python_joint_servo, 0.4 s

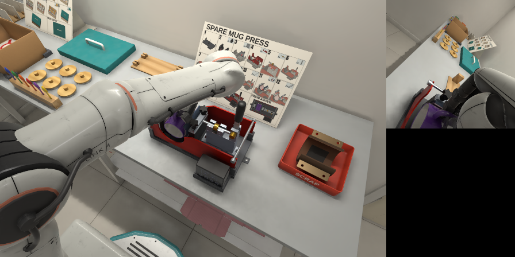R joints 10 16 96 22 83 -136, 611 64 155, 12 7 -99, 12 99 9, 0, tips 21 58 176, 34 71 178, 8 71 177, -14 61 79, -31 60 72. Torso joints 408. Base. Camera 223 -234 730, 50 31 -81, 51 -86 -2
arm.servo_j([0.171, 0.286, 1.681, 0.378, 1.456, -2.372])
arm.gripper.move(0.000)
arm.move_thumb(0.021, 0.058, 0.176)
arm.move_index(0.034, 0.071, 0.178)
arm.move_middle(0.008, 0.071, 0.177)
arm.move_ring(-0.014, 0.061, 0.079)
arm.move_little(-0.031, 0.060, 0.072)
torso.move(0.408)
base.move(0.000, 0.000, 0.000)

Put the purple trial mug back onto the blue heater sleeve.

arm.servo_j([0.171, 0.341, 1.610, 0.385, 1.472, -2.374])
arm.move_thumb(0.025, 0.074, 0.171)
arm.move_index(0.031, 0.061, 0.174)
arm.move_middle(0.008, 0.065, 0.174)
arm.move_ring(-0.014, 0.062, 0.079)
arm.move_little(-0.030, 0.059, 0.073)
